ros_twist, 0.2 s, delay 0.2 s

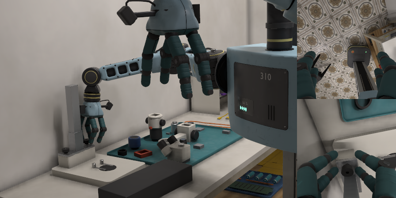R 313 -671 87, 13 4 -99, -28 96 1, 30, tips 18 -23 131, 19 23 131, -19 25 131, -19 -24 131. L 494 236 430, 0 0 -100, 0 -100 0, 112, tips 19 66 131, 19 -66 131, -19 -66 131, -19 66 131. Base. Camera 886 901 567, -45 -87 -20, -88 47 -5

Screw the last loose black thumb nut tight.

right_twist: {linear: {x: -0.001, y: -0.001, z: 0.000}, angular: {x: 0.00, y: -0.01, z: 0.05}}
right_gripper: {position: 0.032}
right_thumb: {thumb_x: 0.000, thumb_y: 0.000, thumb_z: 0.000}
right_index: {index_x: 0.000, index_y: 0.000, index_z: 0.000}
right_middle: {middle_x: 0.000, middle_y: 0.000, middle_z: 0.000}
right_ring: {ring_x: 0.000, ring_y: 0.000, ring_z: 0.000}
left_twist: {linear: {x: 0.002, y: 0.000, z: -0.001}, angular: {x: 0.00, y: 0.00, z: 0.00}}
left_gripper: {position: 0.112}
left_thumb: {thumb_x: 0.000, thumb_y: 0.000, thumb_z: 0.000}
left_index: {index_x: 0.000, index_y: 0.000, index_z: 0.000}
left_middle: {middle_x: 0.000, middle_y: 0.000, middle_z: 0.000}
left_ring: {ring_x: 0.000, ring_y: 0.000, ring_z: 0.000}
cmd_vel: {linear: {x: 0.000, y: 0.000}, angular: {z: 0.00}}
